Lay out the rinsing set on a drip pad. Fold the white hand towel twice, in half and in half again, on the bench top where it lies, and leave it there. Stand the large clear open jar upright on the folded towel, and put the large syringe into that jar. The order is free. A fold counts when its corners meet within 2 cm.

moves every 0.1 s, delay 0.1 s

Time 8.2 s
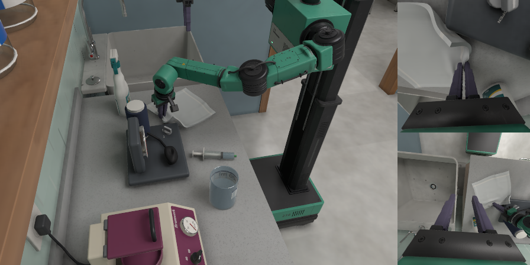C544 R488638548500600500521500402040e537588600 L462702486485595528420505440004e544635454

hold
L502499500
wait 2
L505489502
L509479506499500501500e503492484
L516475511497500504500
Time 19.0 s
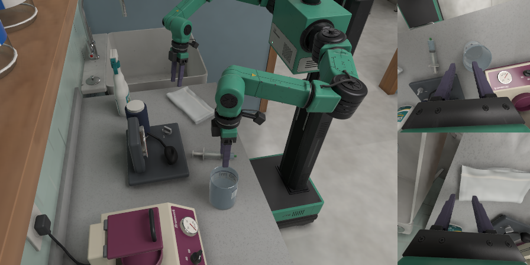C544 R475689524486598484559495419040e524609590 L519668398500600501507501400040e593618408

L501499501
hold
hold
R500499502 L500499502
hold
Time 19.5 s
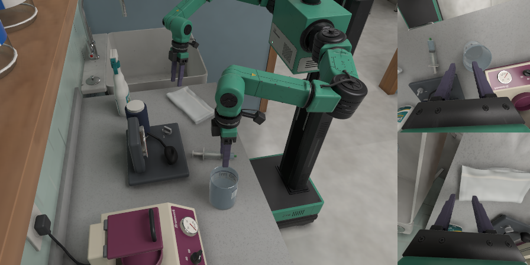C544 R475689524486598484559495419040e524609590 L519668398500600500507500400040e593618408

hold
hold
R501509501
R501519501500499500500
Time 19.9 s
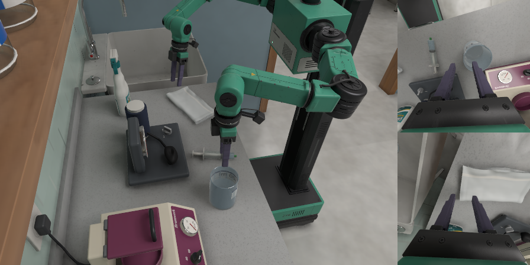C544 R475689524486598484559495419040e524609590 L519668398500600500507500400040e593618408

R501523502
R500521502
R501516501
R501511501
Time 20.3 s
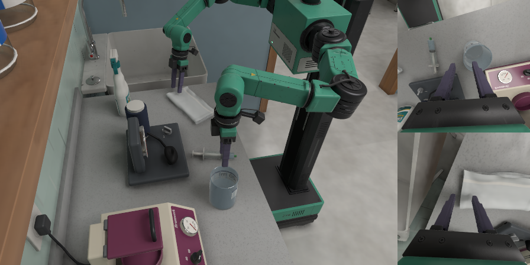C544 R475699524487598484559495420040e523613589 L519668398500600500507500400040e593618408

R501508501
R501507500499500500490
R502504499
R503501498500500500480
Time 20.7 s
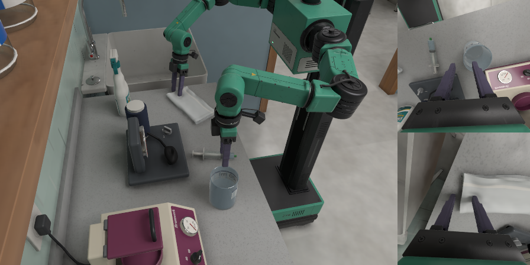C544 R475702524487598483559494420040e522616588 L519668398500600500507500400040e593618408

R504501497
R504501497500500500470
R504501497e499496496
R504502498500500500495e498497494
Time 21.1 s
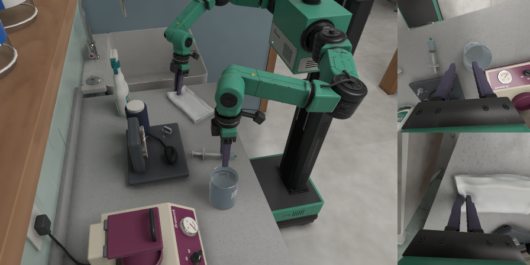C544 R476702523487598483559494420010e522615588 L519668398500600500507500400040e593618408

R504502497500500500495e499501497
R504501497e499501497
Re499500497
hold
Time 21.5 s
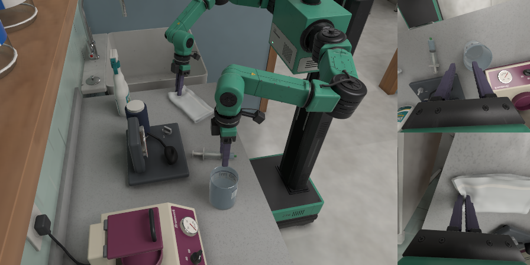C544 R477702521487598483559494420006e522614587 L519668398500600500507500400040e593618408

R502502500501500500490
hold
R501501501500500500500 L500499501
hold
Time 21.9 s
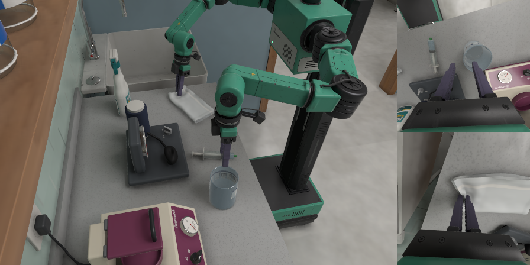C544 R477702521486598483559495420005e522614586 L519668398500600500507500400040e593618408

hold
R504493498
R506484495
R506480494
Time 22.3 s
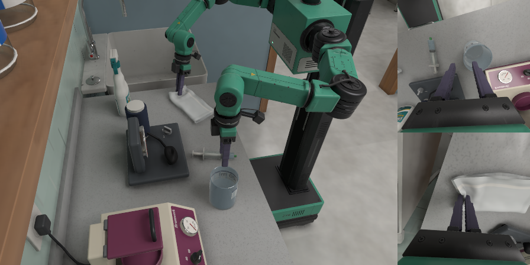C544 R478700520487598483559494420005e522613586 L519668398500600500507500400040e593618408

R506481494
R504488497
R502495500
hold
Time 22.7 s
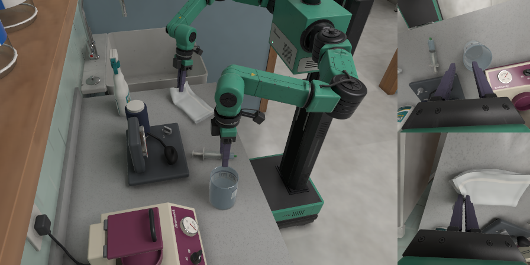C544 R479694518486598483559494420005e522610586 L519668398500600500507500400040e593618408

hold
R507494492503500502500
R515487481507500505500
R521483473509500507500
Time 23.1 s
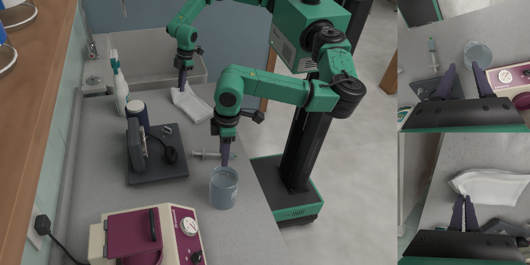C544 R481693516485598486559498419005e522609585 L519668398500600500507500400040e593618408

R525483468510500508500
R526489467511500507500
R525497467510500507500
R524505469509500507500
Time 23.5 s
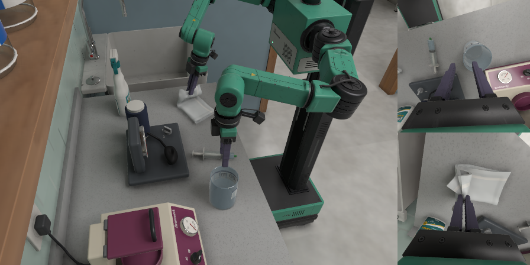C544 R491687502474597501559516421005e521601570 L519668398500600500507500400040e593618408

R523510471508500506500
R519512476506500505500
R514513482505499504500
R510514488504499503500e508507473
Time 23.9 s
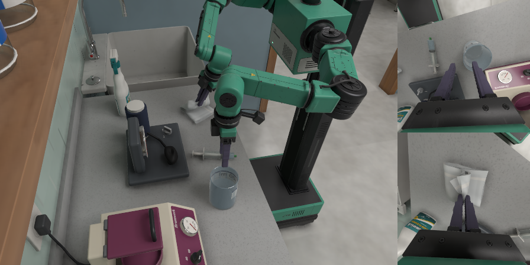C544 R500692490467594511557529423005e523602550 L519668398500600500507500400040e593618408

R508513492503500503500e507508478
R505508496e504506488
hold
R501499501
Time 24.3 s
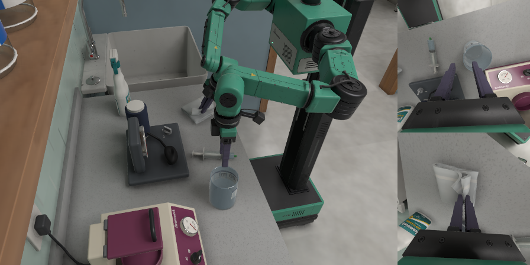C544 R502697487464592514556534424005e526605541 L519668398500600500507500400040e593618408

hold
R500499501500500500517
R499498503
R498496505500500500529
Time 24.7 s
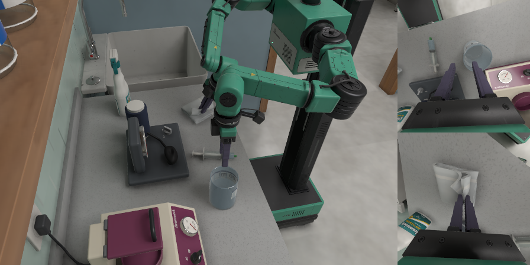C544 R502697487464592514556534424012e526605541 L519668398500600500507500400040e593618408

R499494505
R501490504
R505483501
R509476497
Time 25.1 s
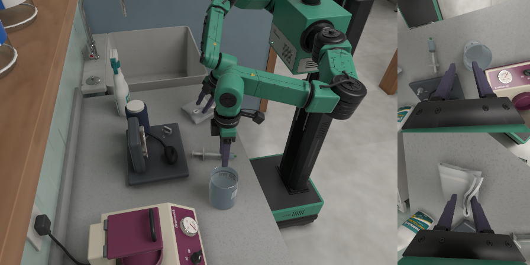C544 R502693488464592514556533424034e526603543 L519668398500600500507500400040e593618408

R511474496
R510477496
R506486498
hold
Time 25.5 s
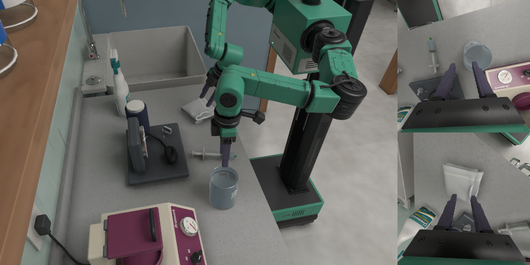C544 R506684486464592514556533424034e527598543 L519668398500600500507500400040e593618408

hold
hold
R502511500499501493507
R504522498498503486513
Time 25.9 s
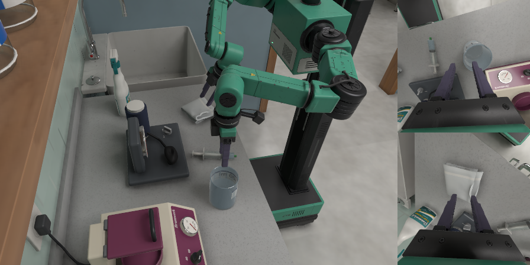C544 R506684486465593514556533424034e527597543 L519668398500600500507500400040e592619408

R503528497498503484500
R503527498498503484500
R503520499498502489500
R502513500499501495500
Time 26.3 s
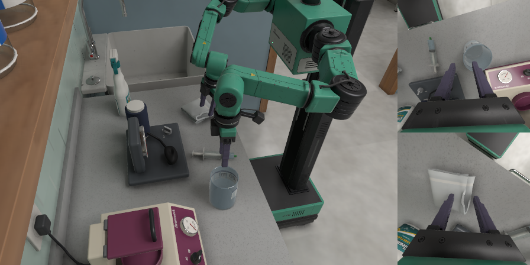C544 R507695485488598513558518421047e524609543 L519668398500600500507500400040e593618408

R502510500
R502509501
hold
R500501502499500500489
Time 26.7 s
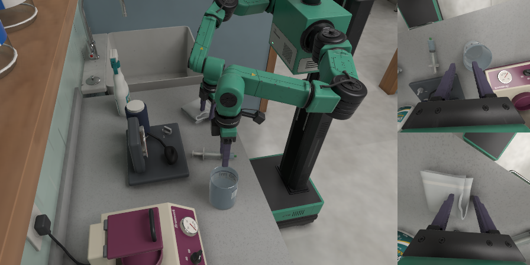C544 R508700484490599513559516421047e524613543 L519668398500600500507500400040e593618408

R499499503
R498498505500500500477
R497498506
R497498506500500500490
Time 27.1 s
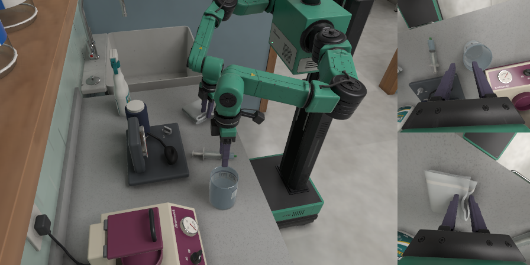C544 R507700485491599513559516421024e524613544 L519668398500600500507500400040e593618408

R497499506500500500490
R498499505500500500493
R498498506500500500493
R497498506
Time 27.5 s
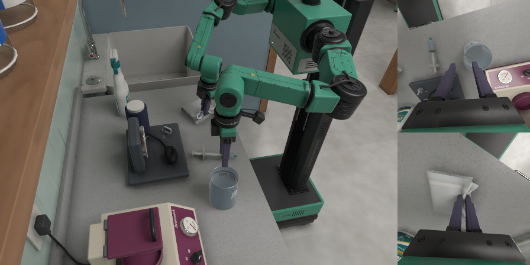C544 R505699487491599513559516421007e523613545 L519668398500600500507500400040e593618408

hold
hold
hold
R500489503
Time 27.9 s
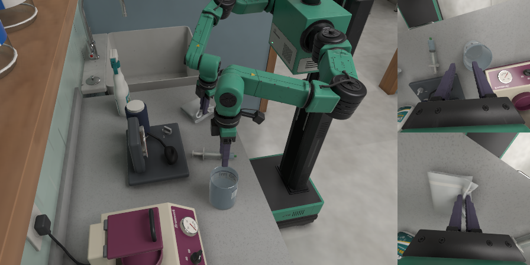C544 R504699488491599513559516421007e523612546 L519668398500600500507500400040e593618408

R498480506
R494477511
R492479515
R490482516
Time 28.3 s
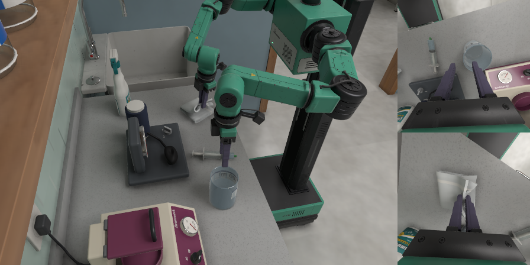C544 R502692491490599513559516420007e522609550 L519668398500600500507500400040e593618408

R491486514
R499499504
R507511493
R509517489
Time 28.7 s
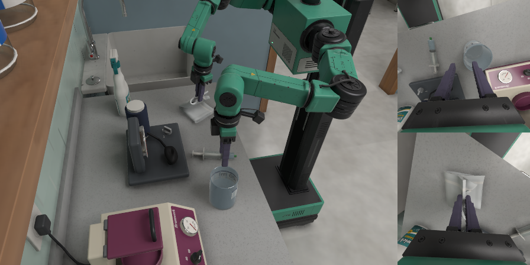C544 R500689494491599513559516420007e521606554 L519668398500600500507500400040e593618408

R508517491
R506516494
R504515497
R502509499
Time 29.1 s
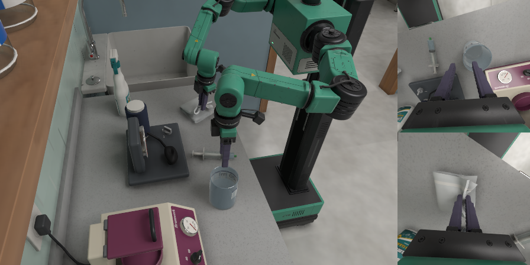C544 R503696490491599513559516421007e522610549 L519668398500600500507500400040e593618408

hold
hold
hold
R503498499500500500508
R505498497500500500523
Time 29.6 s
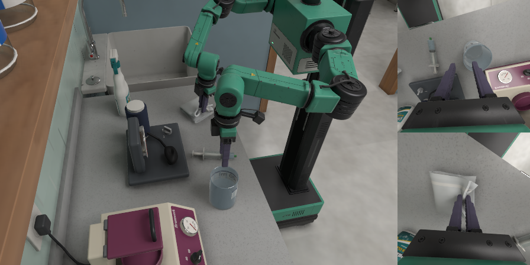C544 R503698490491599513559516421007e522612548 L519668398500600500507500400040e593618408

R505498496
R504497496499500500514
R505497496
R505496496
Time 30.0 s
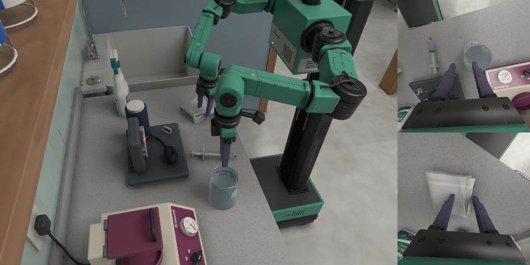C544 R505697488491599513559516421044e523612547 L519668398500600500507500400040e593618408

R503489498e502493495
R500481501
R500476503
R500474503
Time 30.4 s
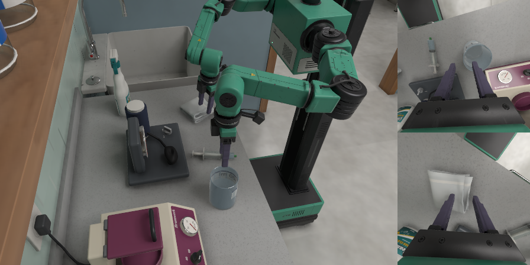C544 R505692487491599512559515420044e523609546 L519668398500600500507500400040e593618408

R500474503
R500477502
R501486502
hold
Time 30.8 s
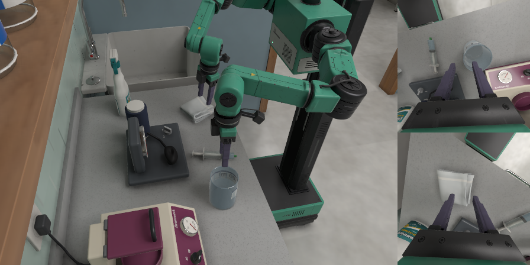C544 R505682487491599512559515421044e523604549 L519668398500600500507500400040e593618408

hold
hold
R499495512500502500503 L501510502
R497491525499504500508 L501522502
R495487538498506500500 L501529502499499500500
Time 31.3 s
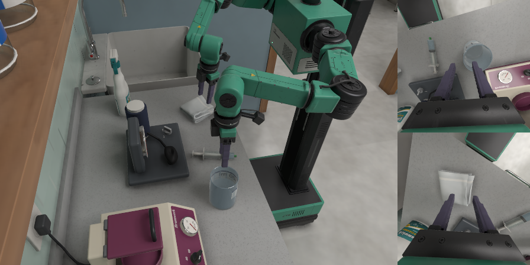C544 R505681489491599513558515420044e523602550 L519670398500600500507500400040e593619408

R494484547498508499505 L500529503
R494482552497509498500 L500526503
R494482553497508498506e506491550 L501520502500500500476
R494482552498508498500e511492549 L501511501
